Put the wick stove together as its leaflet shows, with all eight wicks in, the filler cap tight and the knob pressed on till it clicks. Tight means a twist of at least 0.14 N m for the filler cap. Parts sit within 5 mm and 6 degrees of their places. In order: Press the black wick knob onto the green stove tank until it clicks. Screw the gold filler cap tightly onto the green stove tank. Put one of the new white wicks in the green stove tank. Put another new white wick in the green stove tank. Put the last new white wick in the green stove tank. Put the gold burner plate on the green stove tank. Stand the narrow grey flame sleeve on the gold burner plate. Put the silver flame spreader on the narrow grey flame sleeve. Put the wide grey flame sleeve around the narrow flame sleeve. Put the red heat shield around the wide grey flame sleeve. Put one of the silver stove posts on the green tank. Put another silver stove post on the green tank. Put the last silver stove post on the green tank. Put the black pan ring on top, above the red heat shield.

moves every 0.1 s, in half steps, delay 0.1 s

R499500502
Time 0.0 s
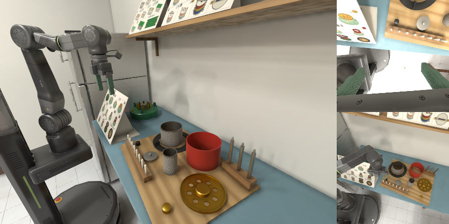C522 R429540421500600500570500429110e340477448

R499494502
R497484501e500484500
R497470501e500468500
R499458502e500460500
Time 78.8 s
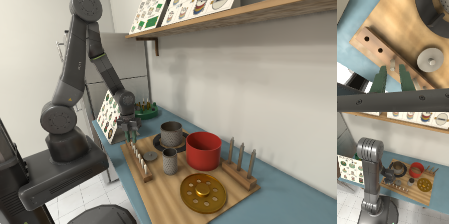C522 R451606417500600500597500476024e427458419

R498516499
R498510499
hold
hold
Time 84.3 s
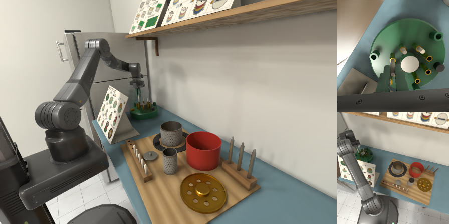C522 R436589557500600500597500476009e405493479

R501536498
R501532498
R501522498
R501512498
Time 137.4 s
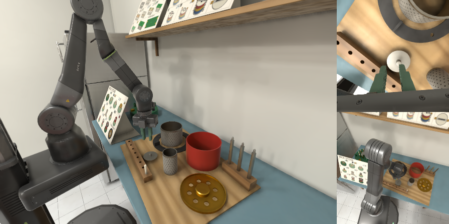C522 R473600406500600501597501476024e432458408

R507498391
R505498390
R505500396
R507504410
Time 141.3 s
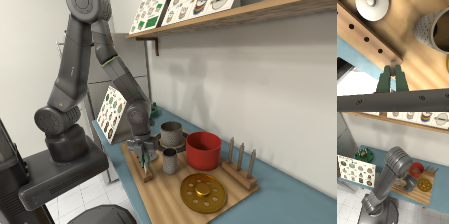C522 R475604373500600500597500476009e439460390

R493466540
R491472566
R490476587
R490480600
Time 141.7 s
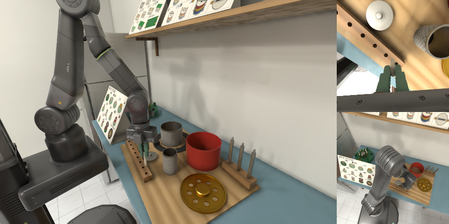C522 R474596383500600500597500476009e431456397

R488482606
R490484606
R490484606
R492486607
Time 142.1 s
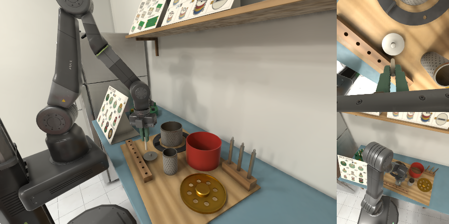C522 R472593406500600499597500476009e424454407

R492486605
R494488606
R496490606
R498490607
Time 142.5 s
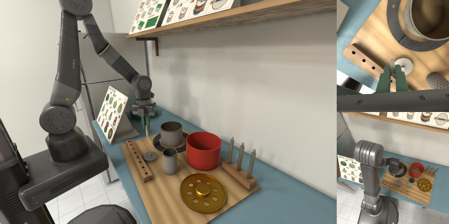C522 R470590429500600499597500476009e420455416

R500492608
R500494608
R501494606
R492494605
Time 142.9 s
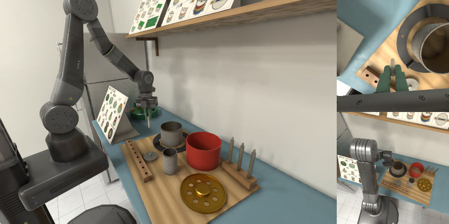C522 R470588450500600499597500476009e420457423

R482494604
R473492601
R469488599
R467488599
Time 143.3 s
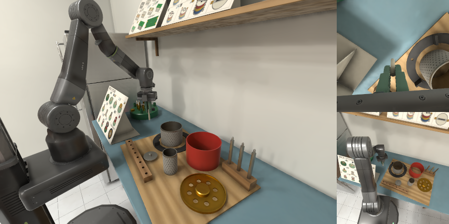C522 R466587475500600499597500476009e417461436

R465488598
R465488598
R467486599
R469488599
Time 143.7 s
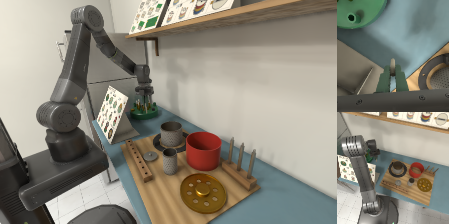C522 R459584498500600499597500476009e414465446

R469488599
R470490597
R470490597
R472494590
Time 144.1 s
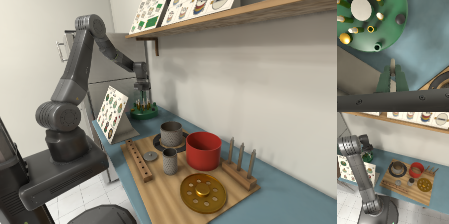C522 R452582520500600499597500476009e411472457

R477498577
R481504557
R489508534
R494506517
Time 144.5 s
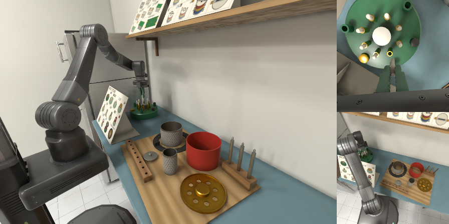C522 R447582536500600499597500476009e410479465

hold
hold
hold
hold
